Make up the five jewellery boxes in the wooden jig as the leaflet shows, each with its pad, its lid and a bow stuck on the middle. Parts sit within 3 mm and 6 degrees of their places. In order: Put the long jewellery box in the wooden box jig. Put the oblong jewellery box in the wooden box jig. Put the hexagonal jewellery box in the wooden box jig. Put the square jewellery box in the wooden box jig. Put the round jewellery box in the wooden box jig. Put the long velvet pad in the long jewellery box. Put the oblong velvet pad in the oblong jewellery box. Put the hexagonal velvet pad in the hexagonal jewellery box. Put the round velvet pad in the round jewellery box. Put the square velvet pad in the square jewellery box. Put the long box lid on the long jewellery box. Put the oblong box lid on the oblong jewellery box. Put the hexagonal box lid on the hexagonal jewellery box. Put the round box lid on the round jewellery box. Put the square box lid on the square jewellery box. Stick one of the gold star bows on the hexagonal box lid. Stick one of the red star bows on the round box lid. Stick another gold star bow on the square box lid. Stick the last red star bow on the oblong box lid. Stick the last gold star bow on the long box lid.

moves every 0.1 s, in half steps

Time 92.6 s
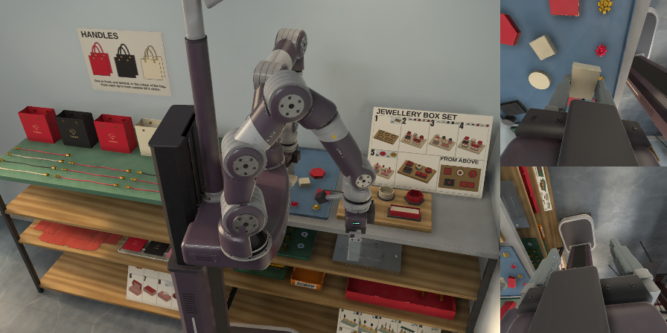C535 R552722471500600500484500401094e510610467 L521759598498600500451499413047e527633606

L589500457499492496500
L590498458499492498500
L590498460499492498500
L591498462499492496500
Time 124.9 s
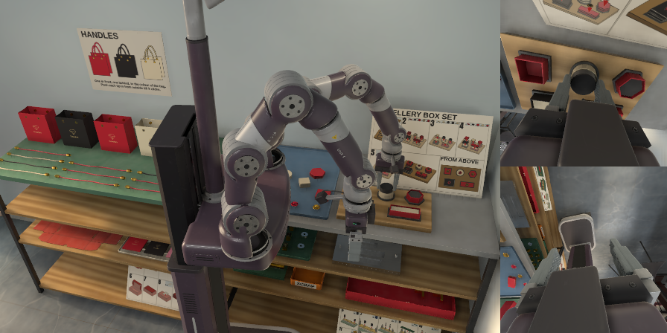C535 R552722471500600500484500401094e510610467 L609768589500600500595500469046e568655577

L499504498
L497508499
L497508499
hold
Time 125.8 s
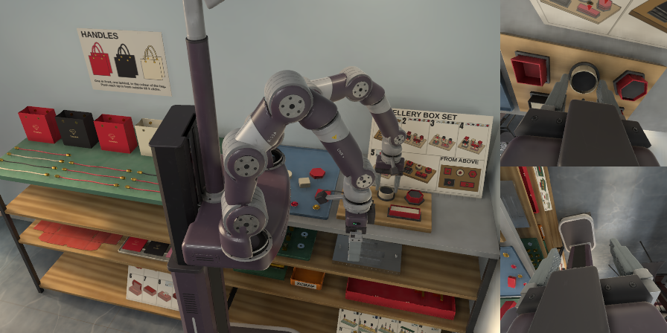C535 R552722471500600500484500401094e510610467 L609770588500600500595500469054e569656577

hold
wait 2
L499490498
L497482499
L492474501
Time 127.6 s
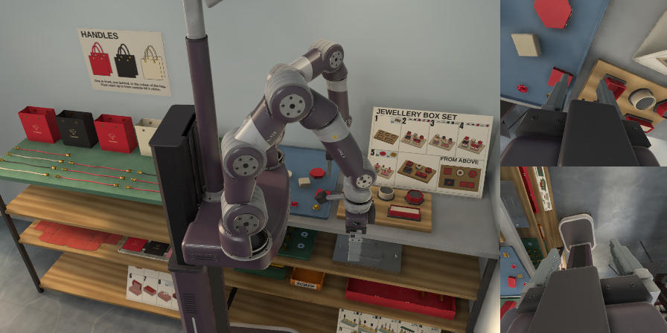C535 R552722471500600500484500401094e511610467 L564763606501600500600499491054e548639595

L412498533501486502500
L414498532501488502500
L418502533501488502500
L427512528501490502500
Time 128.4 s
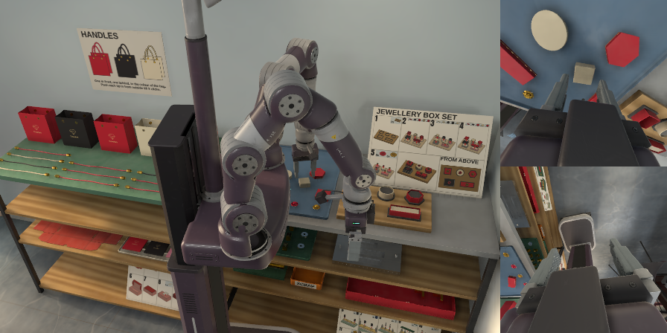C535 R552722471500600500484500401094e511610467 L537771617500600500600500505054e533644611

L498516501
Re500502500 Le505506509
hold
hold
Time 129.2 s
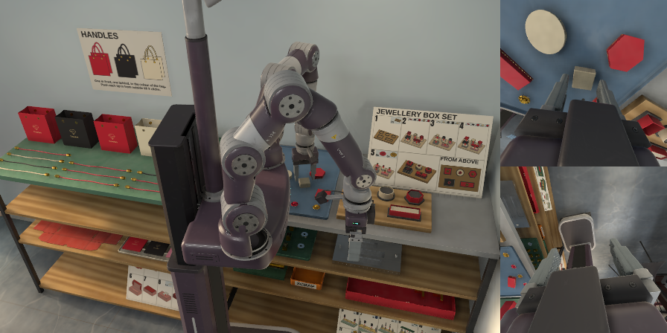C535 R552722471500600500484500401094e510610467 L537774617500600500600500505054e534647613

L499512498502498499500
L499512498
L497510499
hold
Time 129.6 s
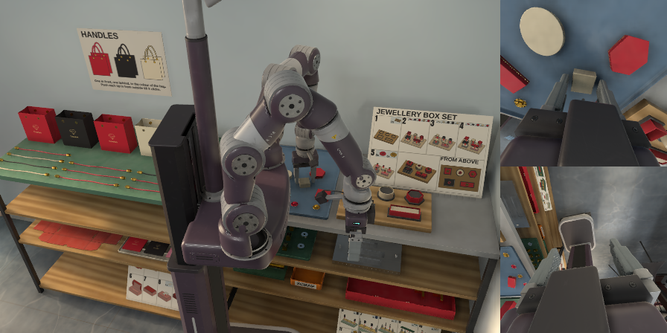C535 R552722471500600500484500401094e510610467 L537777617500600500600500506054e535650614

L500500500
hold
hold
L497498499500500500497
hold
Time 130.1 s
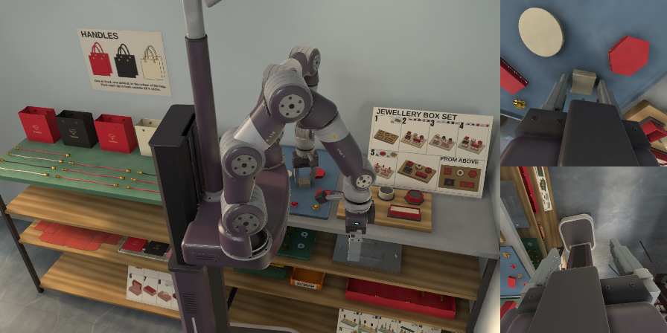C535 R552722471500600500484500401094e510610467 L537778617500600500600500506051e535650614

L499498498500500500497
hold
L499498498500500500497
L497498499
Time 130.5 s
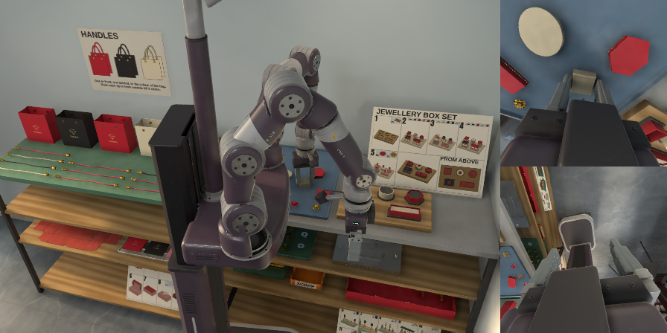C535 R552722471500600500484500401094e510610467 L537778617500600500600500506045e535650614

L497498499500500500497
hold
L499498498500500500497
hold
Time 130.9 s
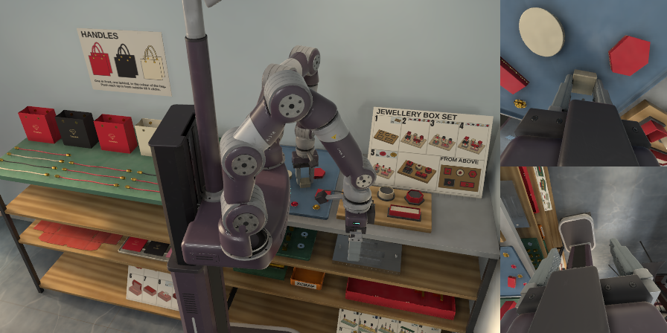C535 R552722471500600500484500401094e510610467 L537778617500600500600500506040e535650614

L499498498500500500497
hold
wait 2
L497492499
L497482499
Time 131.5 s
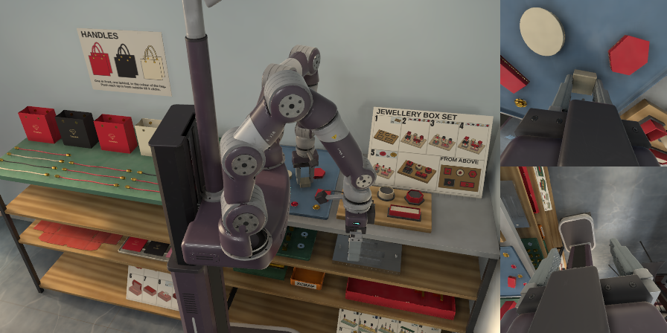C535 R552722471500600500484500401094e510610467 L537777617500600500600500506040e535650614

L497470499
L497458499
L499442498
L504432494500502500500
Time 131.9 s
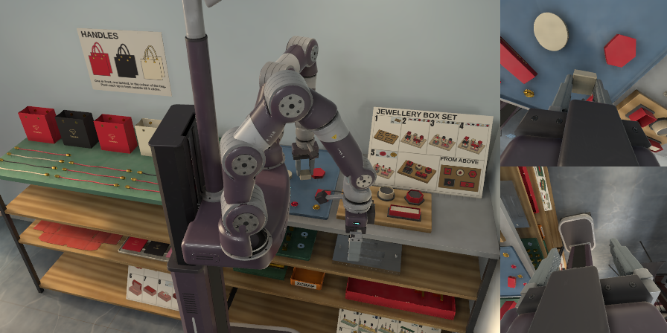C535 R552722471500600500484500401094e510610467 L537766617500600500600500506040e533641610

L532444481500508500500
L561464468500514500500
L578482460500518500500
L584492460500520500500
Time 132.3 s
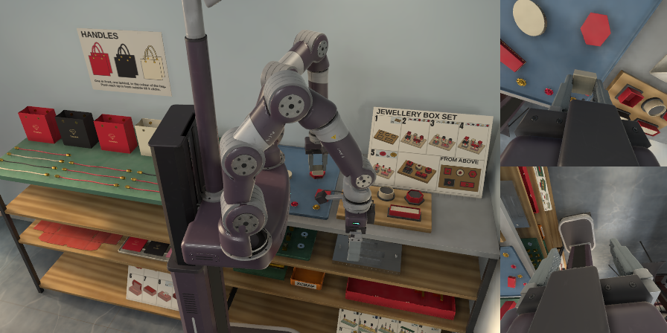C535 R552722471500600500484500401094e510610467 L548759612500600501600500496040e539634601

L585498458498520501500
L587498457498520501500
L587498457499520498500
L585500458499520498500
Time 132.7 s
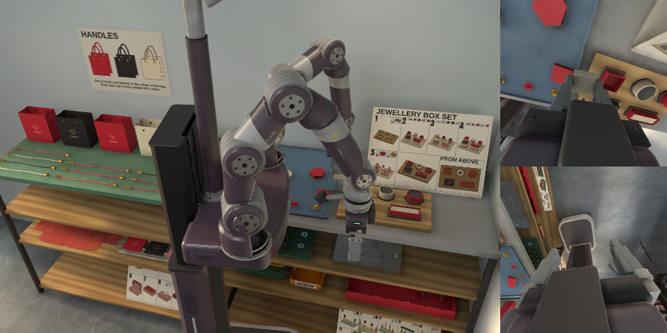C535 R552722471500600500484500401094e510610467 L570759602500600501598501480040e550635591

L578504460499518498500
L569510465499516498500
L553520476499512498500
L535526485499508498500
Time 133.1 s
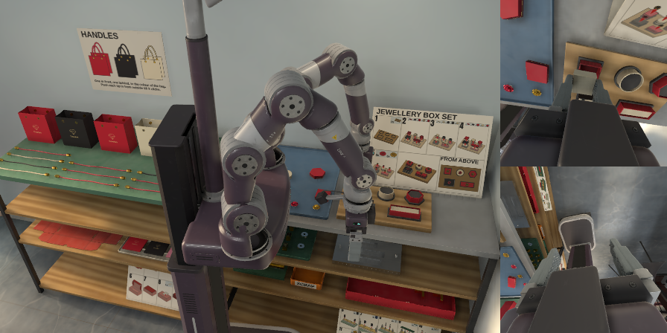C535 R552722471500600500484500401094e510610467 L583762596499600501595501470040e558640585

L516522491
L505514496
L499506498
hold
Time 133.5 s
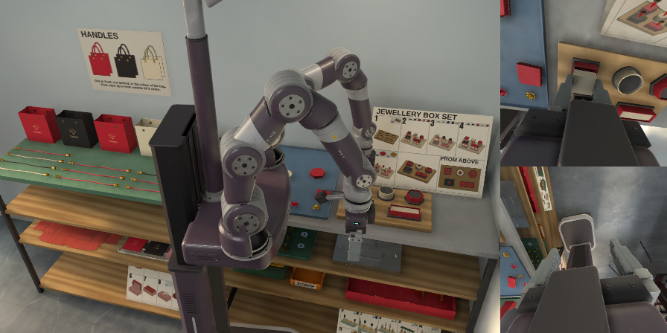C535 R552722471500600500484500401094e510610467 L585765595500600500595500469040e560644584

hold
L500500500
hold
L501502502
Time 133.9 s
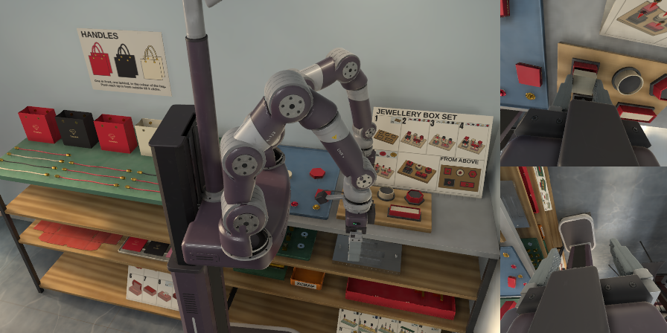C535 R552722471500600500484500401094e510610467 L585766596500600500595500469040e560644585

L501504502
L498506501
L497506499
hold
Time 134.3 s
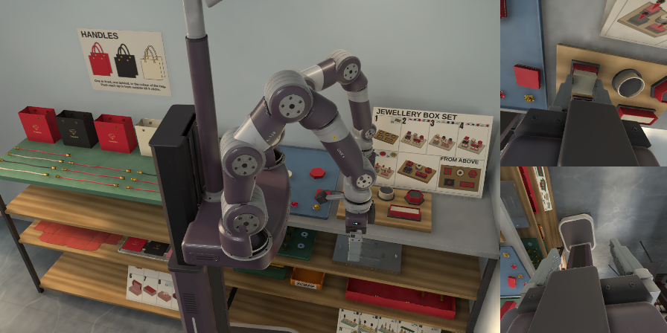C535 R552722471500600500484500401094e510610467 L585768596500600500595500469040e561645585

L497500499
hold
hold
L497502499
L499506498
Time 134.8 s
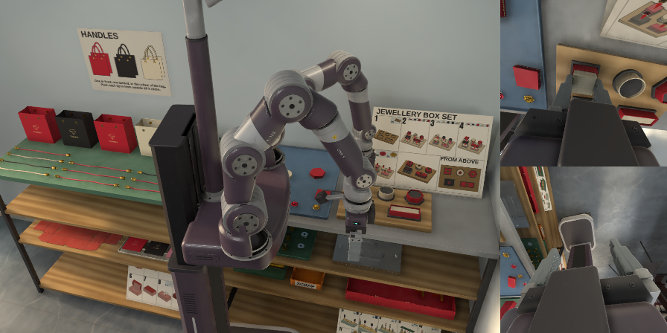C535 R552722471500600500484500401094e510610467 L585768596500600500595500469040e561646585

L499508498
L499506498
hold
L497500499
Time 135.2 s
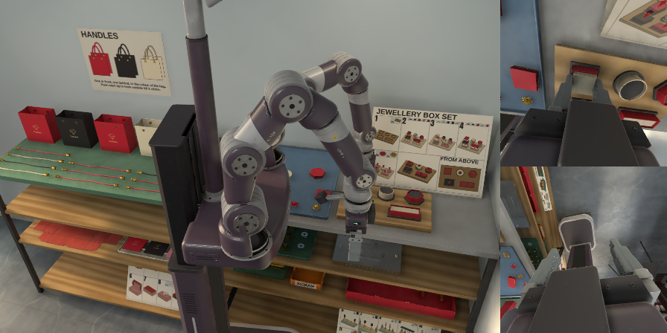C535 R552722471500600500484500401094e510610467 L586770596500600500595500469040e562647585

hold
hold
L498498501500500500511
hold
hold
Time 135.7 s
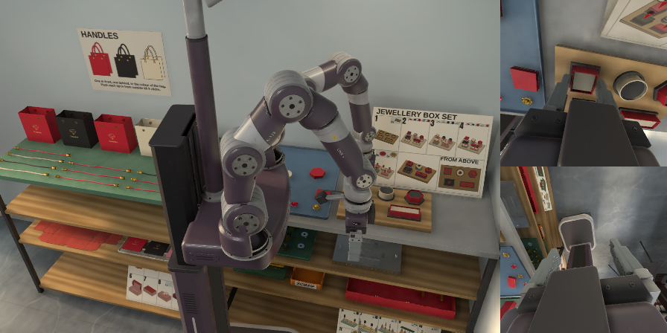C535 R552722471500600500484500401094e510610467 L585770596500600500595500469051e562648585

hold
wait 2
L497490499
L497482497
L494474500500502500500
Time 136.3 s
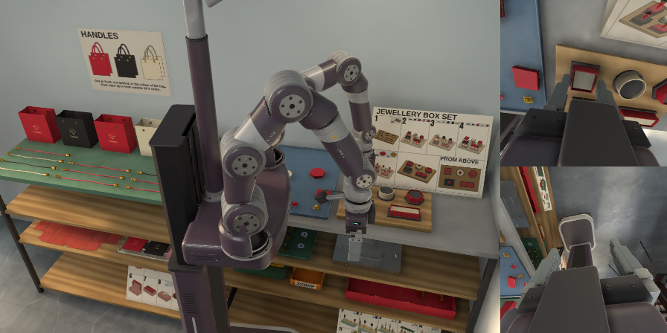C535 R552722471500600500484500401094e510610467 L585768596500600500595500469051e561646585

L488470502500508500500
L476478504500516500500
L464490505500524500500
L456494508500528500500
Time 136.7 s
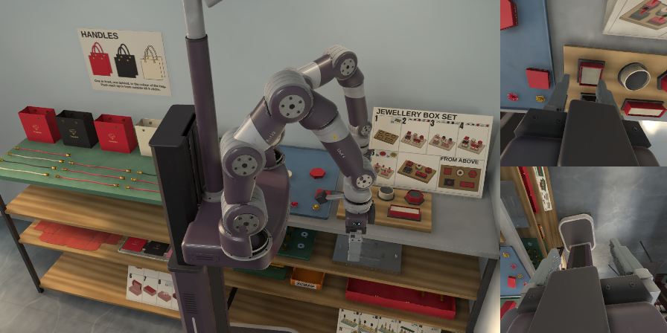C535 R552722471500600500484500401094e510610467 L581764597500600500591500458051e558642586

L450494508500532500500
L448496508500532500500
L449498510500532500500
L447500511501534502500
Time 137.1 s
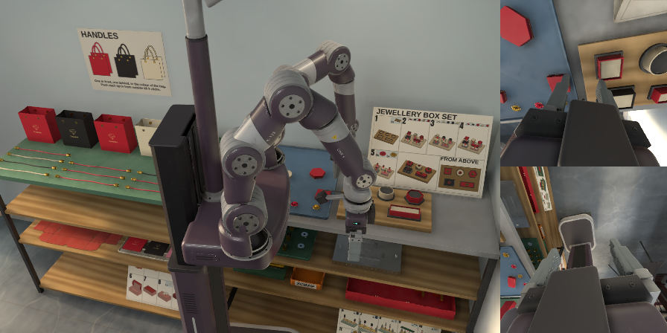C535 R552722471500600500484500401094e510610467 L570764599501600500578499437051e553639590

L447498511501534502500
L447498511500532500500
L449498510500532500500
L449498510501534502500
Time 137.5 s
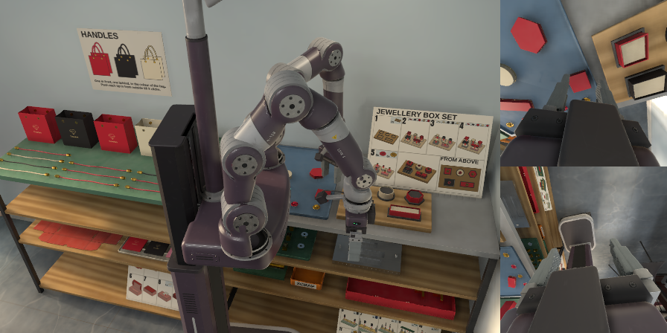C535 R552722471500600500484500401094e510610467 L559764602501600500559500419051e548638594

L448498508501534502500
L450496508500532500500
L451496510500532500500
L451496510500534500500e466496519
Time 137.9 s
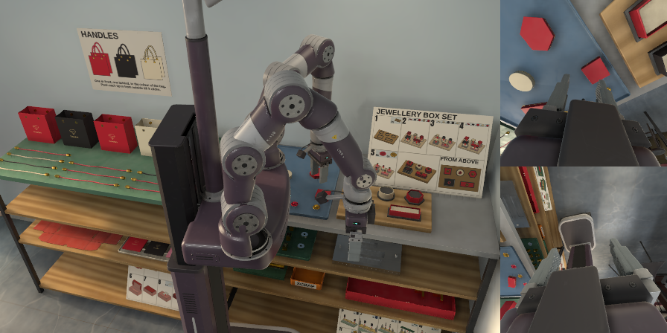C535 R552722471500600500484500401094e510610467 L548764604500600500537500407051e542637599

L451496510500534500500e468496519
Re500502500 L449496510501532502500e468498523
L448498508501532502500
L451498510500532500500
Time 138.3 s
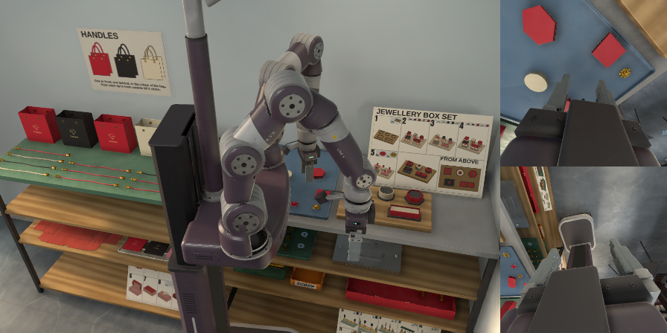C535 R552722471500600500484500401094e511610467 L537764606500600500512500401051e535636604

L450498508500532500500
L451498510503534501500
L449498510503534501500
L451498510501532502500
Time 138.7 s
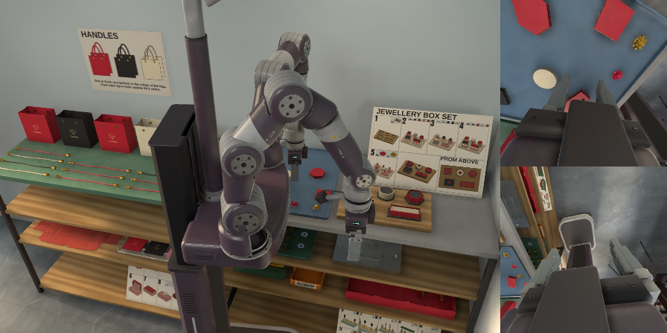C535 R552722471500600500484500401094e511610467 L526764609501600500486500401051e525636609

L450500508501532502500
L451500510501532502500
L449498510501532502500
L449498510500532500500
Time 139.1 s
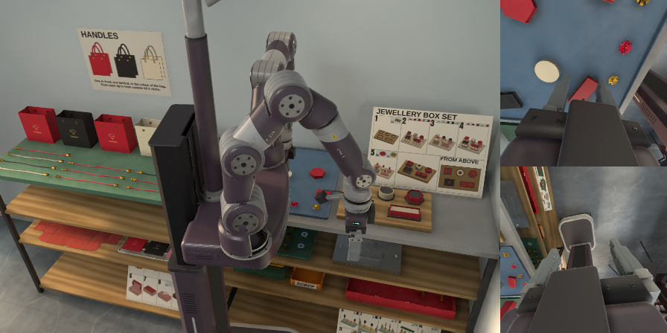C535 R552722471500600500484500401094e511610467 L515764611500600499461500408051e515637613

L449498510500532500500
L449500510501534502500
L451504510503532501500
L454512508503530501500
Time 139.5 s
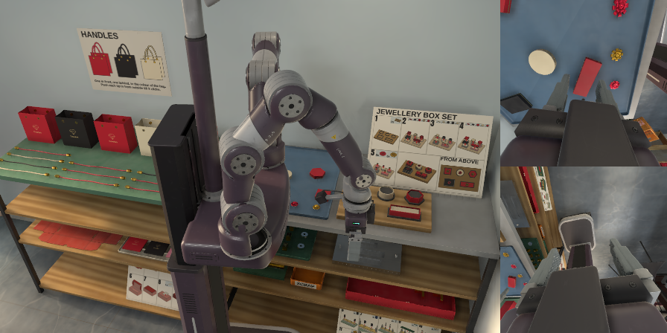C535 R552722471500600500484500401094e511610467 L503764613501600500439500420051e503637616

L462522506501526502500
L477534505501516502500
L490538503
L499530498
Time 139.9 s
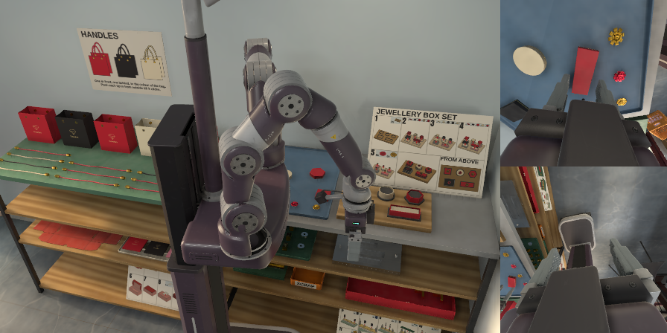C535 R552722471500600500484500401094e511610467 L498771615500600500430500429051e498644620

L501518497
L499508498
L499500496500500500500
L499498498
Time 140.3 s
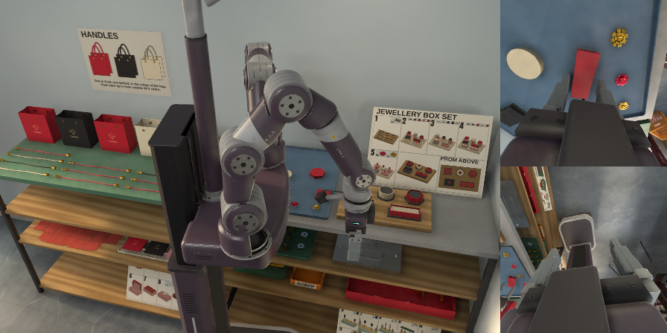C535 R552722471500600500484500401094e511610467 L498774614500600500430500429051e498647621

hold
hold
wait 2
L501498497
hold
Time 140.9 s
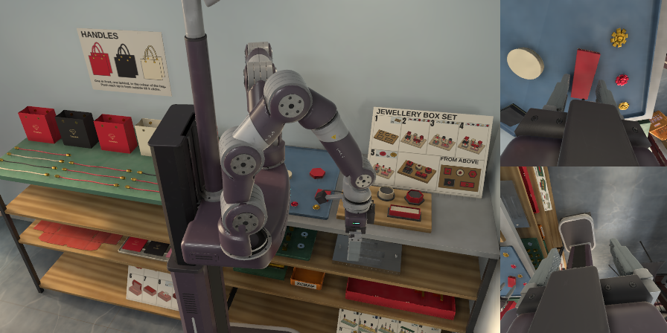C535 R552722471500600500484500401094e511610467 L498774614500600500430500429051e498647621

hold
hold
L500506500
L502514499
L501520497
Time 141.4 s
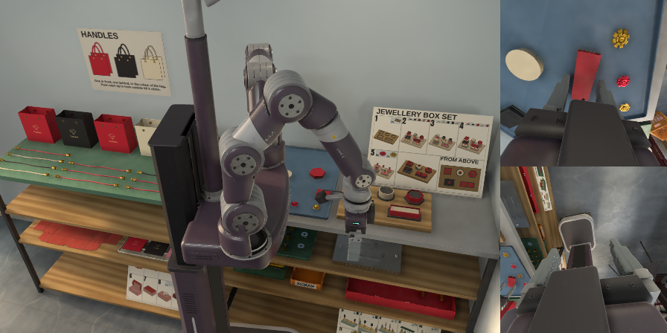C535 R552722471500600500484500401094e511610467 L498776615500600500430500429051e498649622

L499522496
L499518498
L499514498
L499508498
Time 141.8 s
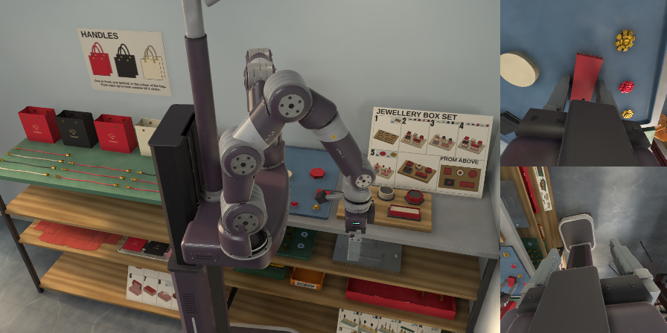C535 R552722471500600500484500401094e511610467 L498780614500600500430500429051e498654624

hold
hold
hold
L499498498500500500494
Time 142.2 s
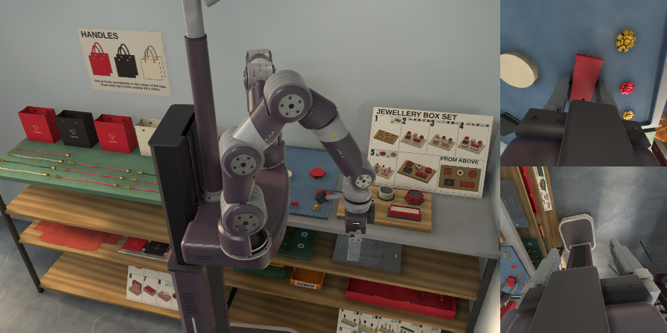C535 R552722471500600500484500401094e511610467 L498781614500600500430500429049e498654624

hold
L499498498500500500494
hold
L500498500500500500494
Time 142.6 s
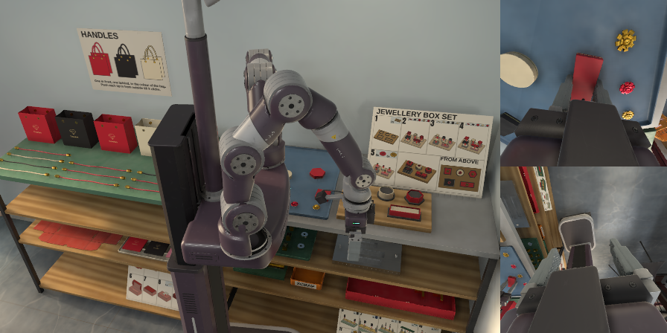C535 R552722471500600500484500401094e511610467 L498781614500600500430500429039e498654624

hold
L501498497
hold
hold
hold
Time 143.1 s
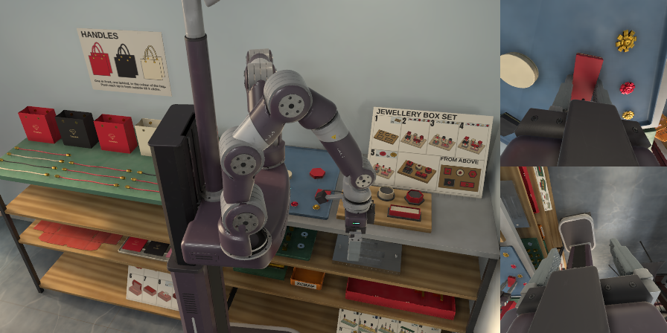C535 R552722471500600500484500401094e511610467 L498781614500600499430500429039e499654624

L499492498
L499482498
L500466500
L502452499
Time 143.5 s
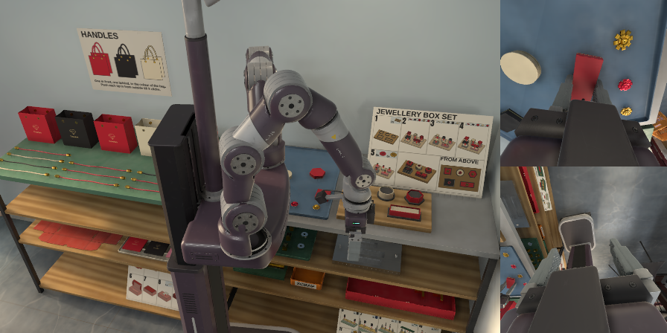C535 R552722471500600500484500401094e511610467 L498777615500600500430500429039e498650622

L505438496
L514430491
L541446478500496500500
L571470465500492500500
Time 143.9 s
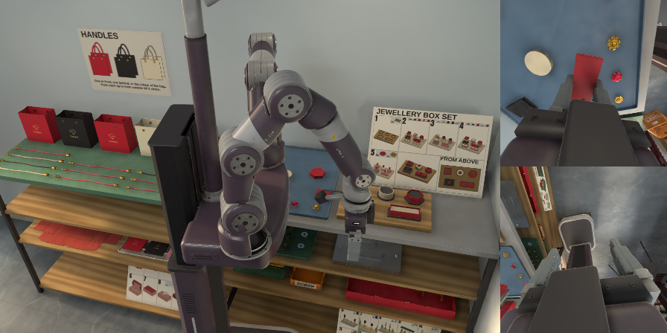C535 R552722471500600500484500401094e511610467 L503764612499600500431500428039e504637615

L585488458499490498500
L589498457499490498500
L591498456499490498500
Re500502500 L591496456497490497500e593498457
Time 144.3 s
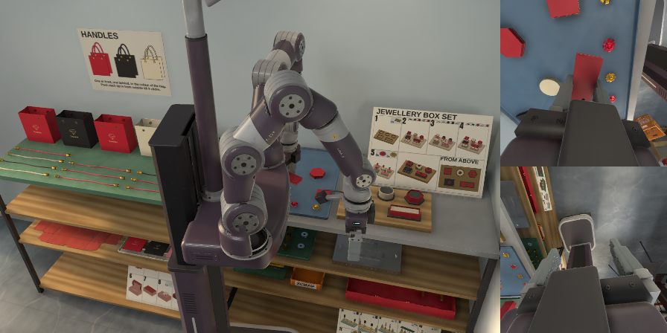C535 R552722471500600500484500401094e510610467 L520762605498600501436500424039e525635607

L590496458497490497500
L588498459499490496500
L586500460499490498500
L586500460499490498500
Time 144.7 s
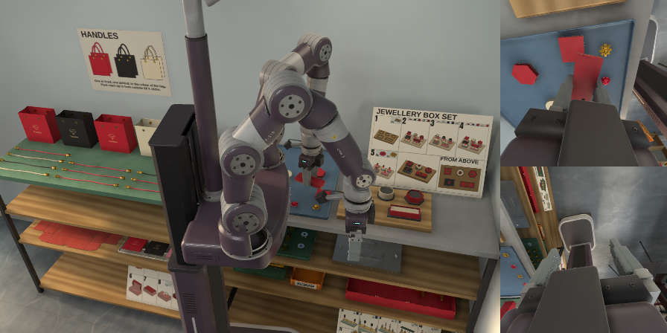C535 R552722471500600500484500401094e510610467 L542762595499600500443500418039e542635595

L583500458499490498500
L585500458499490498500
L586500460499490498500
L586500460499490498500e530510448
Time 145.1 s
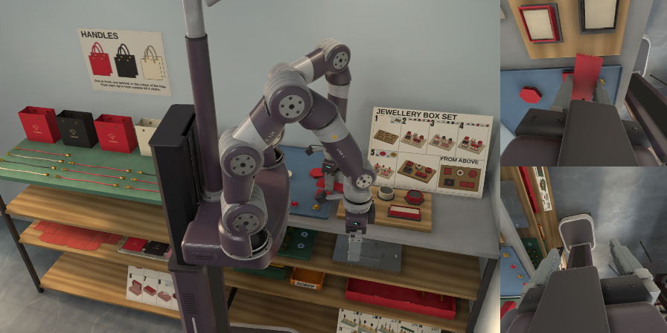C535 R552722471500600500484500401094e510610467 L561763586500600500449500414039e553636583

Re502500499 L590498458500490500500e523512446
L591496458500490500500e526514452
L591496456499490498500
L591500456499490498500
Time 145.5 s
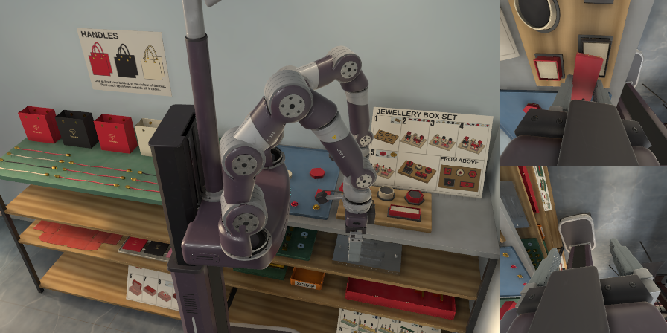C535 R552722471500600500484500401094e511610467 L580762577499600500456500410039e559639572

L590500458499490498500
L587500457499490498500
L587498457499490498500
L584500460499492498500
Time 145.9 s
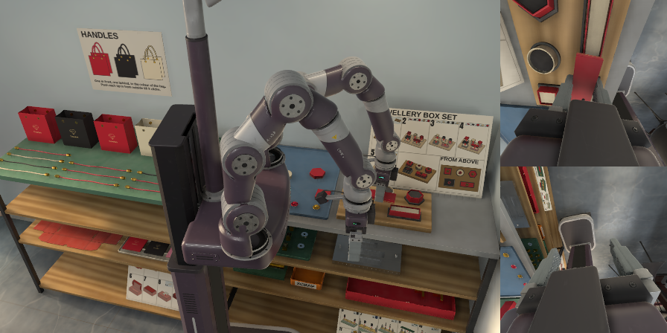C535 R552722471500600500484500401094e510610467 L600763568499600501463500407039e566645564

L581504463499492498500
L576508467499492496500
L557516475499494498500
L536524482499494498500
